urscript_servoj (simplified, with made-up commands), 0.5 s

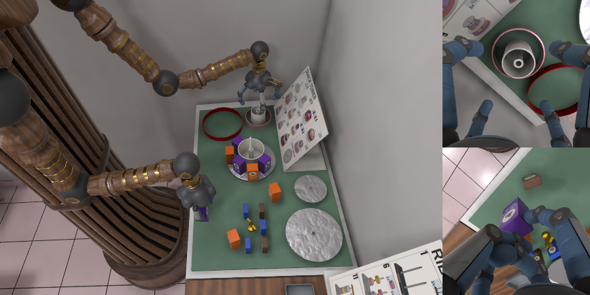R joints 23 -13 -24 123 -6 -110 -3, 431 -206 186, 1 0 -100, 100 2 1, 0, tips 0 20 150, 30 0 180, 0 -24 108, -31 -1 181. L joints -4 23 25 78 -10 -99 78, 686 381 149, 0 0 -100, 13 -99 0, 136, tips 0 78 178, 78 0 179, 0 -78 179, -78 0 179. Torso joints 607. Base. Camera 602 -698 1195, -8 60 -79, 100 0 -9
right: servoj([0.3945, -0.2334, -0.4131, 2.1516, -0.0987, -1.9265, -0.0443])
right: rq_move(255)
right: set_thumb([0.000, 0.020, 0.150])
right: set_index([0.030, 0.000, 0.180])
right: set_middle([0.000, -0.024, 0.108])
right: set_ring([-0.031, -0.001, 0.181])
left: servoj([-0.0722, 0.4066, 0.4287, 1.3593, -0.1713, -1.7289, 1.3531])
left: rq_move(77)
left: set_thumb([0.000, 0.078, 0.178])
left: set_index([0.078, 0.000, 0.179])
left: set_middle([0.000, -0.078, 0.179])
left: set_ring([-0.078, 0.000, 0.179])
set_torso([0.607])
set_base([0.000, 0.000, 0.0000])

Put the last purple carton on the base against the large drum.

right: servoj([0.3838, -0.1825, -0.4369, 2.1131, -0.0824, -1.9397, -0.0272])
right: set_thumb([0.000, 0.028, 0.140])
right: set_index([0.014, 0.001, 0.174])
right: set_middle([0.000, -0.026, 0.113])
right: set_ring([-0.016, -0.001, 0.174])
left: servoj([-0.0719, 0.4074, 0.4286, 1.3573, -0.1717, -1.7279, 1.3531])
set_base([0.000, 0.000, 0.0001])
